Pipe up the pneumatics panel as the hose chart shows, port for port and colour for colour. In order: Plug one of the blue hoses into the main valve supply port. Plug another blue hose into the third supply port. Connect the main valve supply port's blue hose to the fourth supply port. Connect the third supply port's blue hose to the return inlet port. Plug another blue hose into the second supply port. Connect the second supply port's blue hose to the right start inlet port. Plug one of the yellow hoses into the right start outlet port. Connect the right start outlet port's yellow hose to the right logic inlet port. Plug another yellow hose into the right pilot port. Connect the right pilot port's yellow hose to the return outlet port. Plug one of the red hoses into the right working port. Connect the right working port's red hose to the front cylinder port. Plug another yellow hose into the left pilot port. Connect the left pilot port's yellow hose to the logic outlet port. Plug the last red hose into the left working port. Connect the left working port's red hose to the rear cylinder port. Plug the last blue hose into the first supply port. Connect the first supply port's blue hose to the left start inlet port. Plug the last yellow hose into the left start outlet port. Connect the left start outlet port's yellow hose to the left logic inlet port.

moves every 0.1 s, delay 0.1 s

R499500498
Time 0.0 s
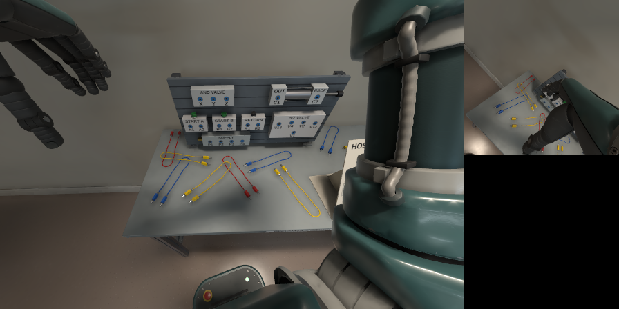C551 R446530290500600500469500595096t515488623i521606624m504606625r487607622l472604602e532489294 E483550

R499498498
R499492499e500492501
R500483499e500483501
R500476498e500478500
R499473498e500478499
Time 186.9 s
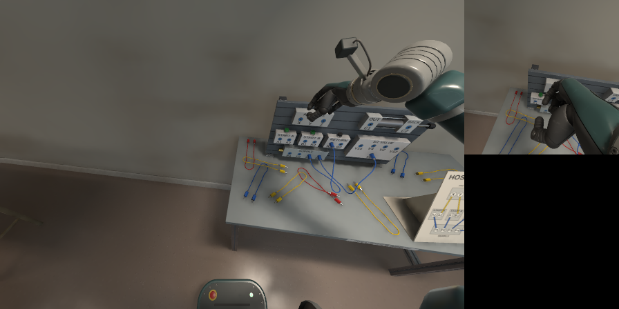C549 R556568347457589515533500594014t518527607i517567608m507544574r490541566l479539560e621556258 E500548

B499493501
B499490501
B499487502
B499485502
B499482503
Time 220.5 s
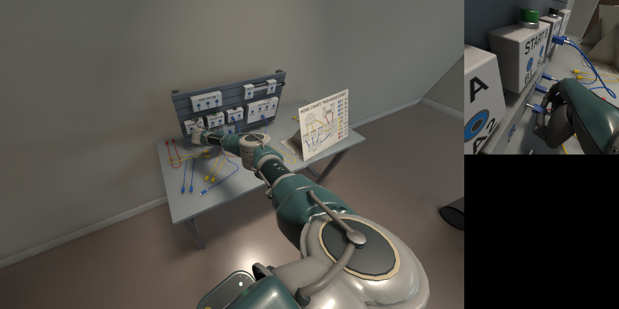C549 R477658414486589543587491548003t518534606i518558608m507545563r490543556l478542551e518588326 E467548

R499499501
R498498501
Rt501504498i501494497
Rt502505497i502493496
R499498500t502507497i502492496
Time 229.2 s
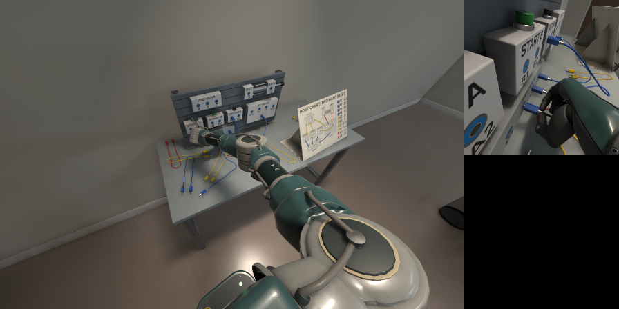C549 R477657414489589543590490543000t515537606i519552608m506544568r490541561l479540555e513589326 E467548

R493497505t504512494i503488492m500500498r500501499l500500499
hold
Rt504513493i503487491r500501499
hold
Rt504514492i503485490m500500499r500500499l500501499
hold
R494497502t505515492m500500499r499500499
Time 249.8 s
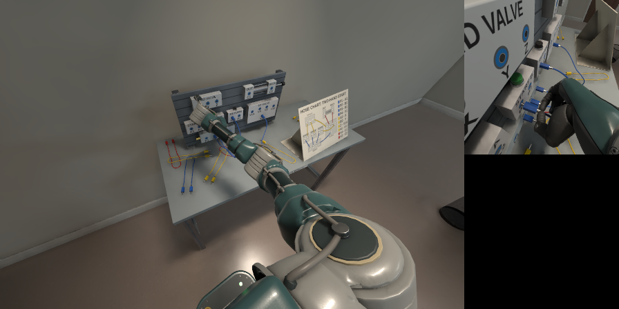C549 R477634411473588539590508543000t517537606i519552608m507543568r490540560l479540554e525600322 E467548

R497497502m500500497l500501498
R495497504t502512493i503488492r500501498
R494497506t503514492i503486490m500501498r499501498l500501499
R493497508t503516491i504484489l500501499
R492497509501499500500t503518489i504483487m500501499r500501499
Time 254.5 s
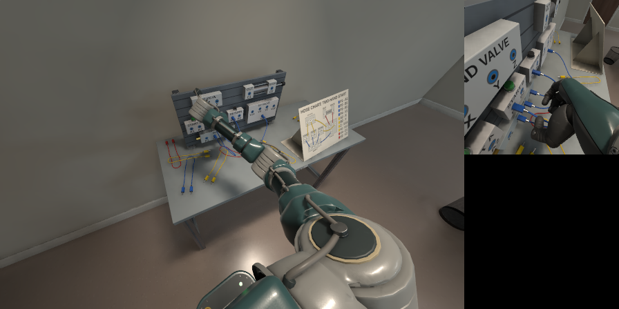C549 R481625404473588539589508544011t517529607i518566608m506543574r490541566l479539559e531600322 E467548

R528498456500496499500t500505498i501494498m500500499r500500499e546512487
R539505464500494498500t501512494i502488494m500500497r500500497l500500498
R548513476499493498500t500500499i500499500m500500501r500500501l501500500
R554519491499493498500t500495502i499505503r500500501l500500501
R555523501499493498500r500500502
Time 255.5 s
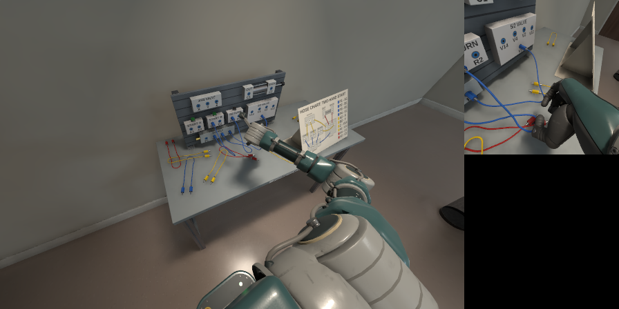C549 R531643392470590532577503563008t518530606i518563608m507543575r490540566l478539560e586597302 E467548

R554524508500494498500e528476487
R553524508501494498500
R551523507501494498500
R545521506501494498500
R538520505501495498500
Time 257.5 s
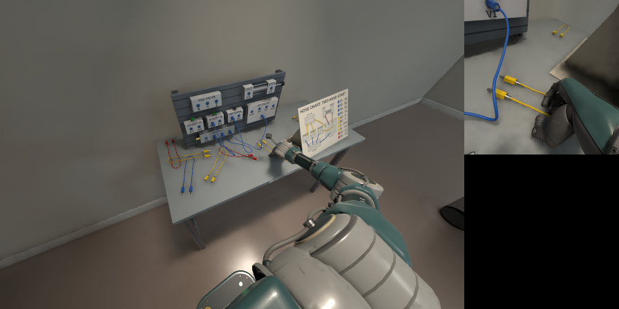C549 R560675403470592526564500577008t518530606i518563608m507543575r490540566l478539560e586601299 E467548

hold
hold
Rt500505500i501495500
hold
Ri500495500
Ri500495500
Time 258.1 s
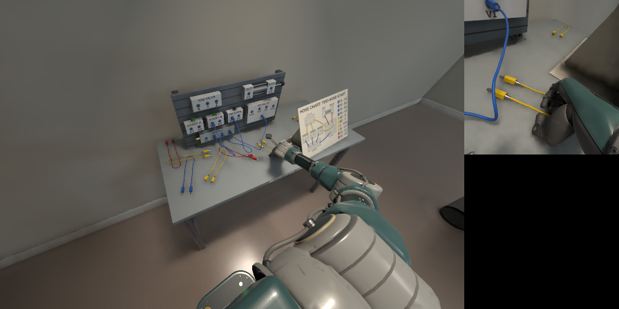C549 R560675404470592526564500577002t518534606i519558607m507543575r490540566l478539560e586601299 E467548

hold
Rt499502501i500496501
Rt499502500i500496500
Rt499503500i500496500
Rt499503500
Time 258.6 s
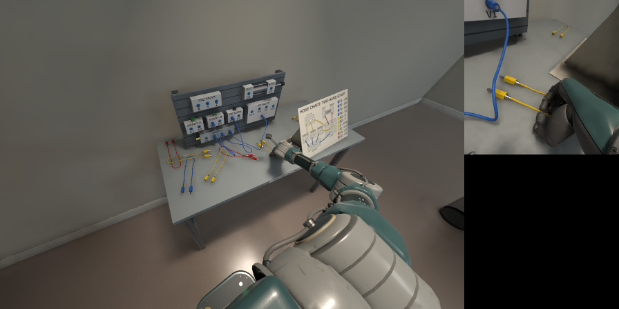C549 R560675404470592526564500576000t518537606i519553608m507543575r490540566l478539560e586601299 E467548

Rt500503501i501496500
Rt500503500i501496499
Rt500504500
Rt500502498i500498498m500500499
Rt500506497i501494496m500500497r500500498l501500498
Rt501509495i502491494r500500497
Rt501510495m500500497l501500497
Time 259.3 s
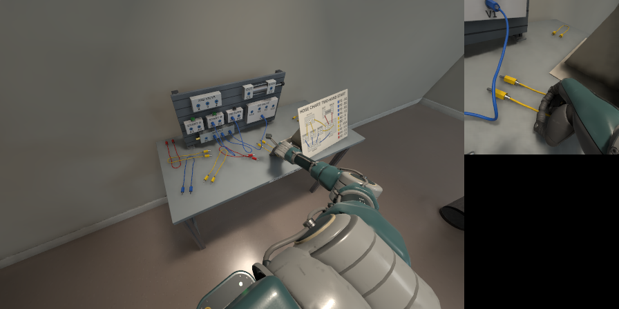C549 R560675404470592526564500576000t518538606i520551608m507543573r490540566l479539559e586601299 E467548

Rm500500497r500500497l501500497
Rm500500497r500500497
Rm500500497r500500497l500500498
Rm500500497r500500497l500500498
Rm500500497l500500498
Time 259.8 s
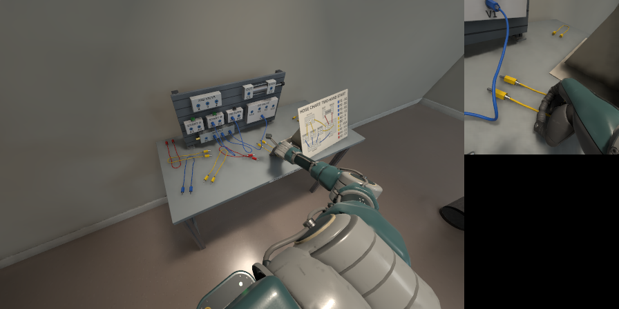C549 R560675404470592526564500576000t518538606i519551608m507543568r490540560l479539555e586601299 E467548

R501495497500501500500m500500497r500501497l500501498
R501485496500502500500m500500497l500501498
R503470494500503500500t501508496i502492495e516480500
R505459491t500506497i501494497m500501498r499501498l500501499e522469499
R512455484500503500500t500505497i501495497l500501499e527460496
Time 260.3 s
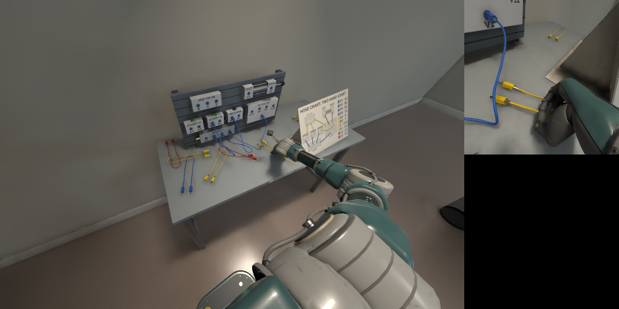C549 R561667402471592527567500574000t518538607i519551608m507544564r490541557l479540552e589597298 E467548

R519458475500504500500t500506497i501494496r499501499e531446493
R522473468500505500500t501508496i502493495r500502499l500501499e527436496
R523501466500505500500t501509495i502492494e516449499
R522525468499505500500t501510495i502491494e507483496
R516538477m500501500e503519488
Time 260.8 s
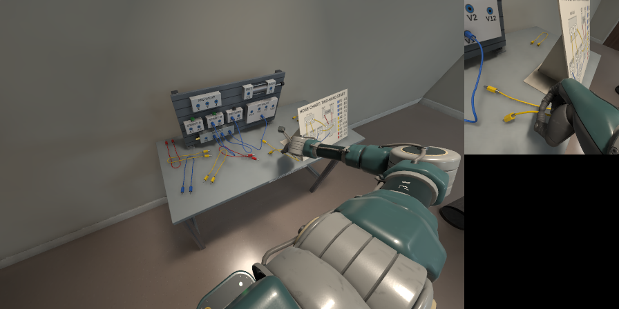C549 R571657389473592530573499569000t518538607i519551608m507545563r490543556l478542551e602570296 E467548

R510539487500502500500t500506496i501494496e499537485
R506535491500502500500t500505497i501495497
R503524494500502500500
R501511496r500500501l500500501
hold
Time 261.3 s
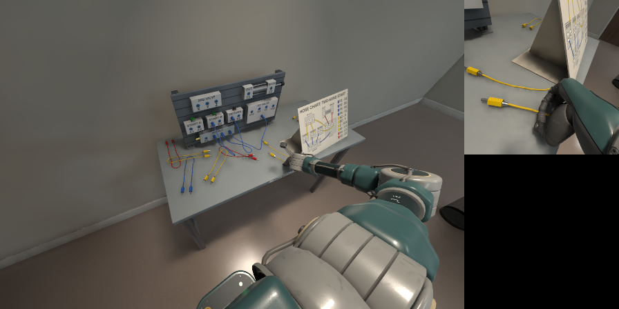C549 R575674383474592530575500566000t518538607i519551608m507545563r490543556l478542551e602583291 E467548

hold
R500499498500501500500m500499501
R501499498t500501498i500501498m500500502r500499502l501500501
Rt500494500i499510499m499499507r500498506l501498505
R500498499t499490501i498515500r500498508l501497507
R499491499t499490502
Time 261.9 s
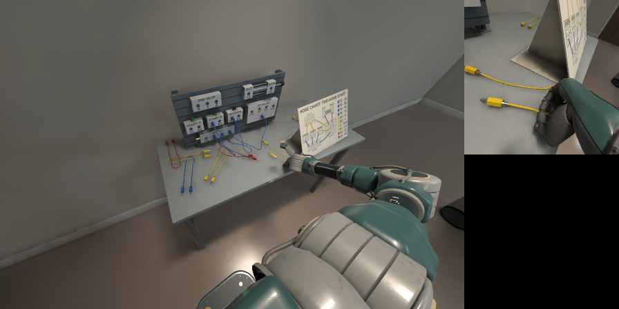C549 R576674383474592530576500565000t518535606i519556607m506544567r490541560l478540555e602584290 E467548

R499483499t500494501m500500502r500499503l500499504
R500473498t500498499m500500502r500500502
R501467498m500499504r500500501e504456514
R500466499r500500501e498445522
R498472499m500500502e486437531
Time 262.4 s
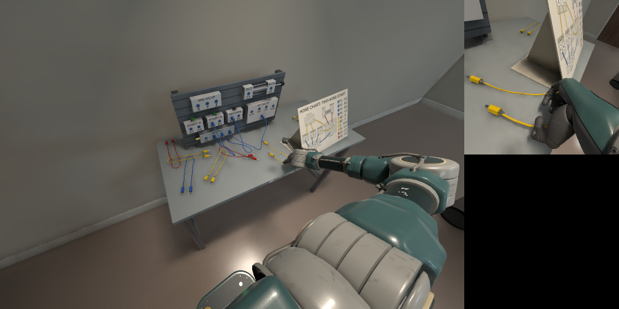C549 R576664383474592531576500565012t517528607i517566608m506544572r490541566l478539560e604571294 E467548

R498483499e485456524
R499492499
R500498497500500500500m500500501
hold
hold
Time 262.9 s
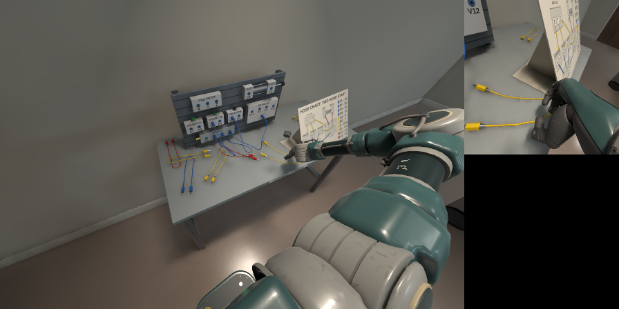C549 R576656383474592531576500565012t517528606i517567608m506543574r490540566l478539560e599553303 E467548

R491501504500494500500
R481504509501487501500e515545476
R476506511501483501500e511551477
R471506514502481501500
R469507515502482501500
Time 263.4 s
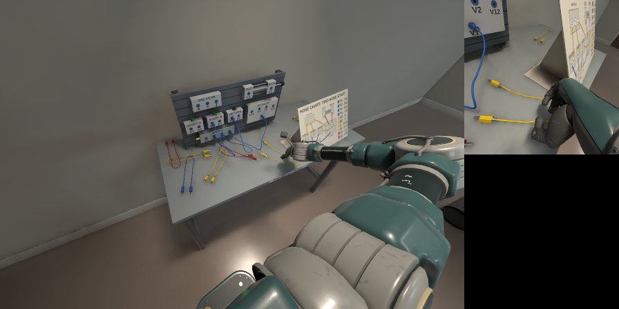C549 R567658387468591525562500578012t517528606i517567608m506543574r490540566l478539560e603571295 E467548

R470508515501484502500
R473509512501489501500
R479510509501494500500
R488506504
R496501500
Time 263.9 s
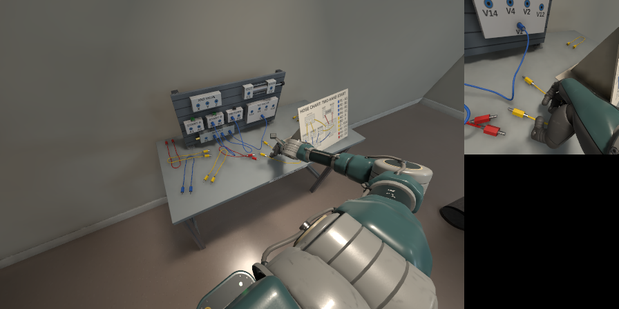C549 R554663394462591519545500590012t517528606i517567608m506543574r490540566l478539560e598584296 E467548

R500499498
hold
hold
Re498510496
Re497521489
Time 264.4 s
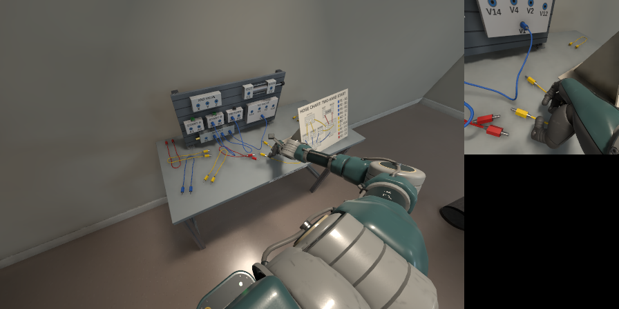C549 R553664394462590519545500589012t517528606i517567608m506543574r490540566l478539560e598585296 E467548

Re495528485
Re493531483
Re489533484
Re485535485
Re482535485
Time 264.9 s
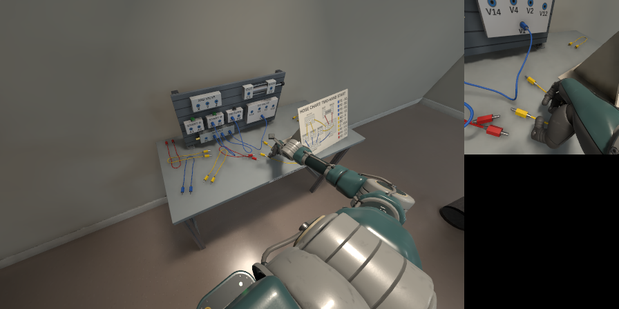C549 R553664394462590519545500589012t517528606i517567608m506543574r490540566l478539560e593602287 E467548

Re478535486
Re474534488
Re470532490
Re468530492
Re468526494
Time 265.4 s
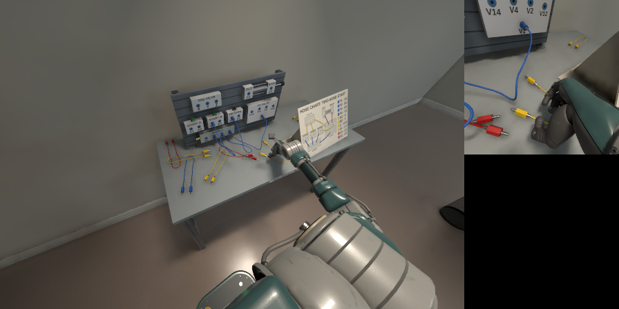C549 R553664394462590519545500589012t517528606i517567608m506543574r490540566l478539560e579620281 E467548

Re479516497
R500499499
hold
hold
hold
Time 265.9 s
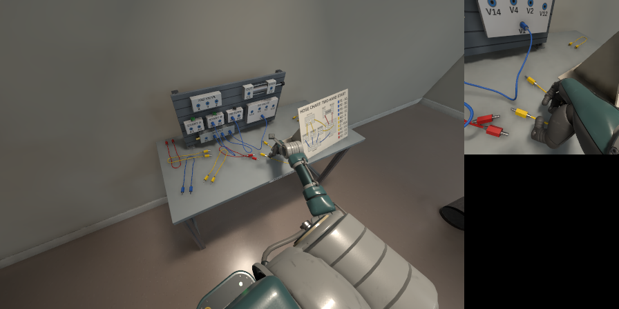C549 R554664394462591519545500589012t517528606i517567608m506543574r490540566l478539560e574624280 E467548

R489507504500500501500
R479515508
R478520509
R484520507
R492519503
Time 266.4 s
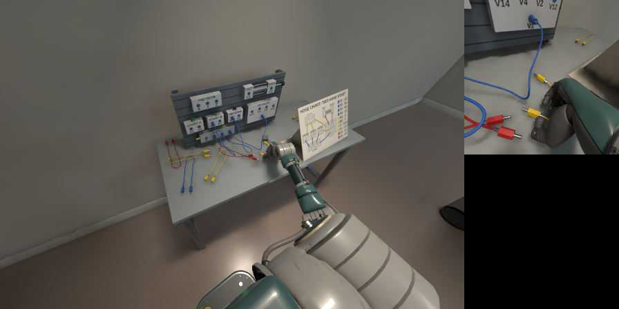C549 R546671398461590519545500589012t517528606i517567608m506543574r490540566l478539560e567626284 E467548

R497515500
R500508499
R500503498
hold
Ri500501500
Rt500502500i500498500
Rt500505500i500496500
hold
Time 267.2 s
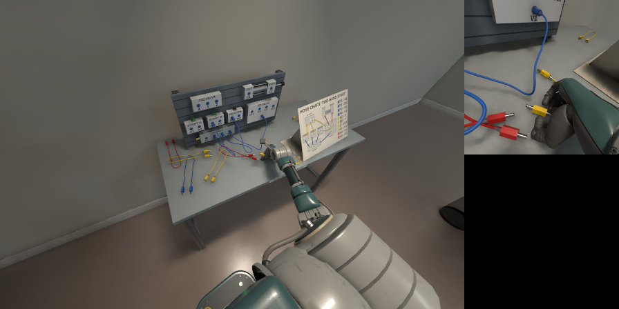C549 R545675399461590520545500589012t518528606i518566607m506543574r490540566l478539560e566626285 E467548

Ri501496501
Ri500496501
Ri500496501
Rt499502500i500495500
R499503497t500500499i500498499m500500499l501500499
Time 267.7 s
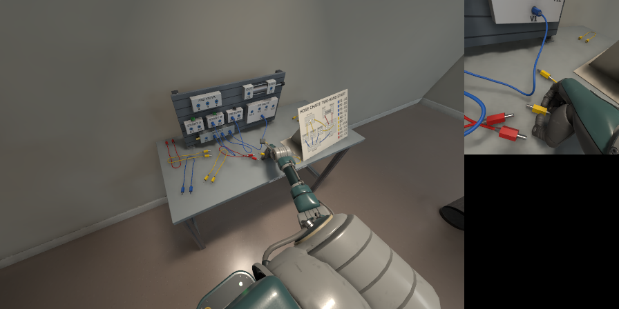C549 R545675399461590520545500589005t518532606i518561608m506543574r490540566l478539560e566626285 E467548

Rt501504498i501495497m500500497r500500497l501501498
Rt501508496i502492495l501500497
Rt501509496m500500497r500500497
Rt500510497i501491497m500500497r500500497l501500497
Rm500500497r500500497
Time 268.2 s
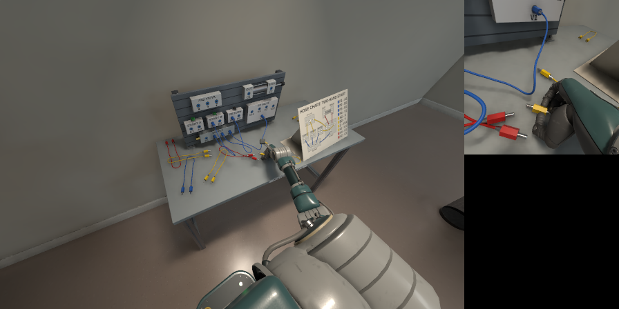C549 R545675398461590519545500589002t518534605i519559606m506543571r490540563l479539557e566626284 E467548

Rm500500497r500500497l500500498
Rt501509496m500500497r500500497l500500498
R500500498
R501492495m500500497r500501497l500501498
R501481491
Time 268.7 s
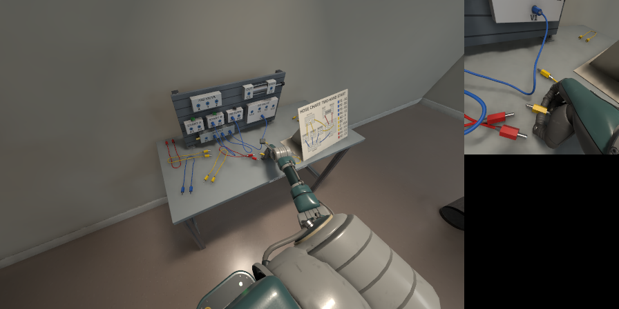C549 R545674397461590519545500589002t518534606i518558607m506543566r490540558l479540553e566626284 E467548

R497468487501499501500t500508496i501493497m500501497l500501498
R490460483501498501500t500505498i501496499r499501499
R480454480501496501500t500504498l500501499
R473452478501495502500t501506497i501495498m500501499r499501499
R469451477500494503500t501507496i501494497r500502499l500501499
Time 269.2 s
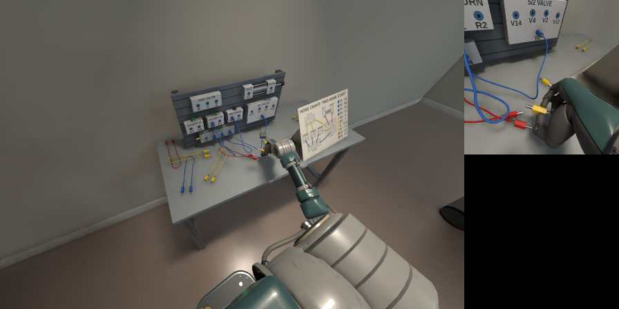C549 R540656390459589519542499591003t517534606i519559608m506544563r490542557l478541551e570626279 E467548

R467451477500494503500t501508495i501493496
R467451477501494502500t501509495i501492496
R467452477501494503500t501510495i501491496
R466451477500493503500
R466451478500493503500t502511495i502491496
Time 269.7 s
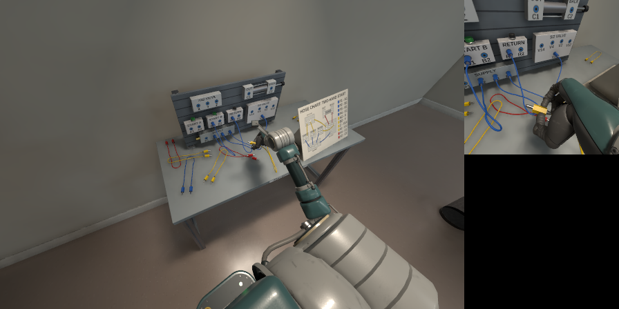C549 R521629377453587516532500595003t517534606i518558607m506545562r490543556l478542551e571625280 E467548

R467451478501494503500e497491521
R466451477500494503500
R467451477500494502500
R467451477500494502500
R467452477501494503500
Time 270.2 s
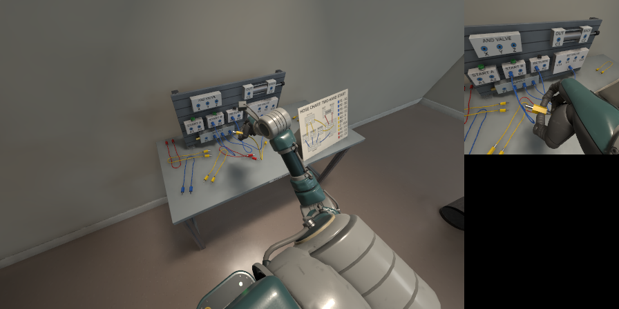C549 R504603366448584512522500598002t518534606i519558607m506545562r490543556l478542550e566620294 E467548

R467451477501493503500
R467451477500493503500e482477537
R467451477500494503500e495463540
R468453477500494503500e504453539
R470455478500494503500e503450536
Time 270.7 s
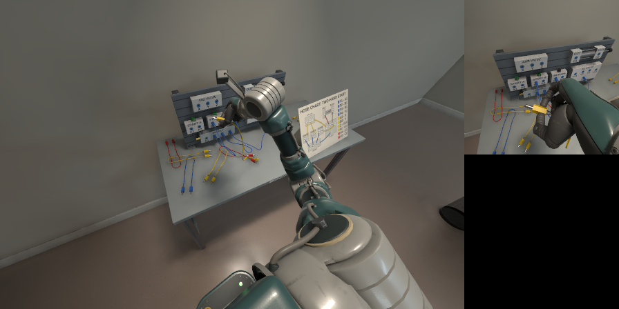C549 R487578354442582507511500599002t518534606i519558607m506545562r490543556l478542550e561605313 E467548

R472459480500495503500e498454530
R475463482500496502500e495459525
R479468485499496502500e496463519
R483474488499496502500e499469513
R490485492e501482506
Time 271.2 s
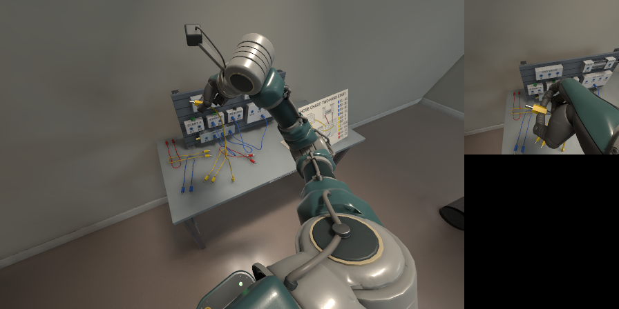C549 R476561346440580503505500600002t518534606i519558607m506545562r490543556l478542550e559586325 E467548

R496494496
Rt502510494i500493497
Rt502507496i500496499
Rt502505497i500497500
hold
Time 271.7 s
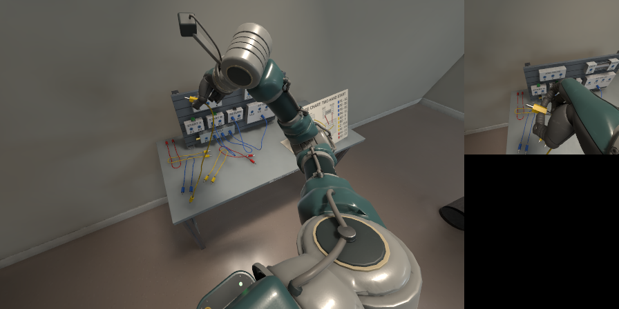C549 R474559345439579501503501600003t518534606i518559608m506545562r490543556l478542550e558582327 E467548

R499500498
Rt500504498i501495497
hold
hold
hold
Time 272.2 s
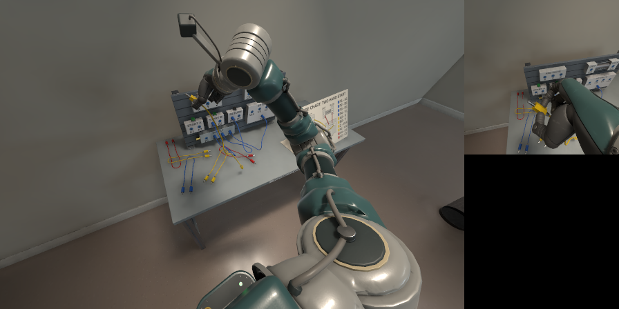C549 R474559345439579502503501600002t519535605i519559608m506545562r490543556l478542550e558582327 E467548

R500510498e514501495
R501521499500501500500e526501490
R508531502500503499500e532505485
R516536505500507498500
R525540509500511497500
